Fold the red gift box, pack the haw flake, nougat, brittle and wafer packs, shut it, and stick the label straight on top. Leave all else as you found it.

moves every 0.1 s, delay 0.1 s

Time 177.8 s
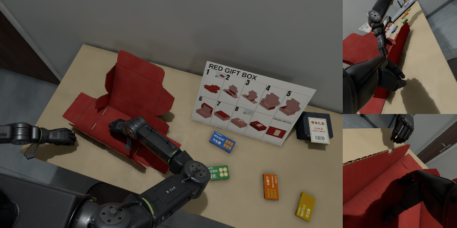C567 R444753330497600502408497539081t514490604i518590604m501589605r490590602l477588586e519694272 L391746317509600502403509480003t513468604i518453605m504453605r489453602l477451592e300672297

R502497497498503498500
R501494491498504498500
R501491485499505497500t500501500m501497500
R500491479501504498500t498494499m501503500
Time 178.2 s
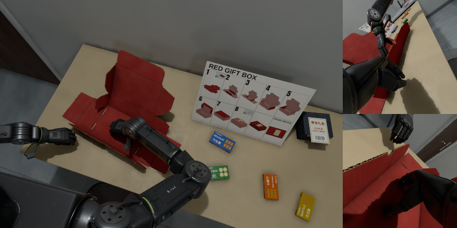C567 R445751328499600501410499543073t516498605i518590604m502577607r490590602l477588586e521694271 L392746317509600502403509480003t513468604i518453605m504453605r489453602l477451592e300672297

R499494476502503498500t497492499m501510499
R499497474503503498500m501511499
R499499474503503498500t498497499 L500500499
R500503477503502499500
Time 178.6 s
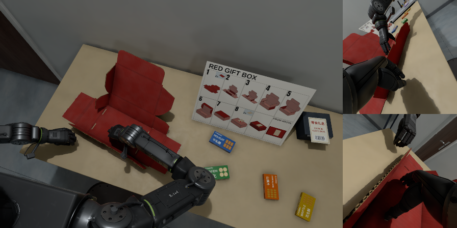C567 R445750320502600504411500546081t513490603i518590604m503588606r490590602l477588586e523694265 L392746317509600502403509480003t513468604i518453605m504453605r489453602l477451592e300672297

R500506482502501499500
R500508489
R500509493
hold
